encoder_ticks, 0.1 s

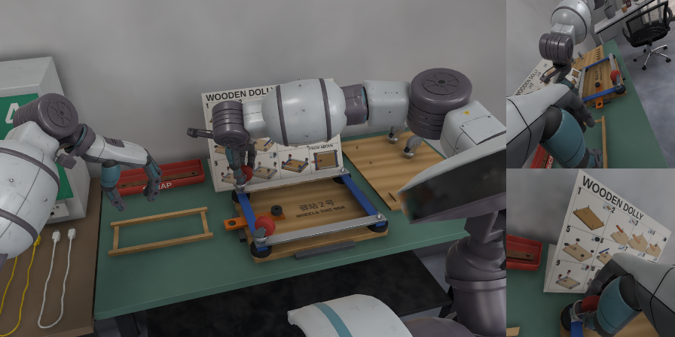R joints 139 4 -102 81 69 -92 108, 829 158 108, 0 0 -100, 85 -52 0, 21, tips 18 38 153, 30 78 154, 6 81 154. L joints 117 77 -62 99 118 -84 -45, 658 433 213, 0 0 -100, -34 94 0, 42, tips 21 -27 153, 29 -90 155, 5 -89 155. Torso joints 284. Base. Camera -89 341 771, 80 -19 -57, -25 -97 -3
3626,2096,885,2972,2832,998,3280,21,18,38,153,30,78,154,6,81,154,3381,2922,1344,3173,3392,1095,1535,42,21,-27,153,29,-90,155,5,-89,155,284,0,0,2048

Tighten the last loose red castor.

3620,2074,886,2941,2848,955,3336,6,30,64,144,29,61,148,7,72,150,3378,2923,1343,3173,3392,1098,1532,42,21,-27,153,29,-89,154,5,-90,155,287,0,0,2048
